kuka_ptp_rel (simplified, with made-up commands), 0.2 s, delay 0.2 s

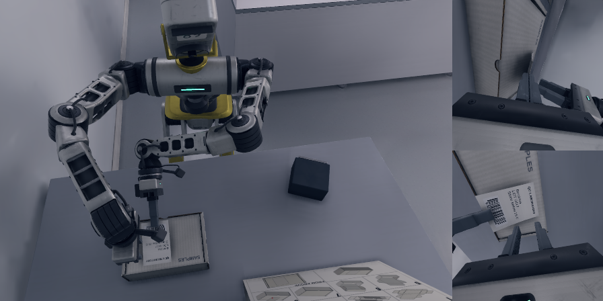R joints 110 18 -114 56 -64 87 -62, 574 -149 140, 0 0 -100, 100 10 0, 30. L joints 100 -12 -108 90 41 -92 23, 497 -114 121, 88 7 -47, 46 4 88, 0. Torso joints 292. Base. Camera 792 63 887, -57 4 -82, 5 100 1

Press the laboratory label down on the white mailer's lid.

R: PTP_REL {A1 -1.47, A2 -0.61, A3 -0.14, A4 0.82, A5 -0.70, A6 -1.75, A7 1.33}
L: PTP_REL {A1 -0.81, A2 -0.41, A3 -0.68, A4 -0.09, A5 -0.58, A6 -0.14, A7 0.72}
L: GRIP(0.0)
